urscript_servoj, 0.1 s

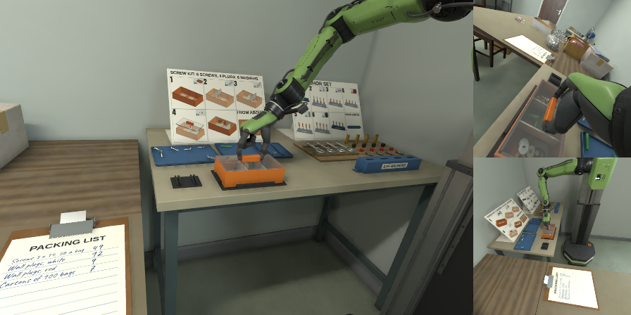R joints -50 81 109 -15 84, 347 -406 872, 5 9 -99, 100 1 6, 35, tips 13 14 124, 13 82 125, 6 45 63, -10 43 56. Torso joints 779. Base. Camera 661 249 1156, -35 -86 -37, -94 34 11
servoj([-0.8813, 1.4192, 1.9095, -0.2618, 1.4678])
rq_move(163)
set_thumb([0.013, 0.014, 0.124])
set_index([0.013, 0.082, 0.125])
set_middle([0.006, 0.045, 0.063])
set_ring([-0.010, 0.043, 0.056])
set_torso([0.779])
set_base([0.000, 0.000, 0.0000])

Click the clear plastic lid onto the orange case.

servoj([-0.8704, 1.3738, 1.8927, -0.2458, 1.4213])
rq_move(203)
set_thumb([0.015, 0.050, 0.114])
set_index([0.019, 0.042, 0.114])
set_middle([0.006, 0.044, 0.064])
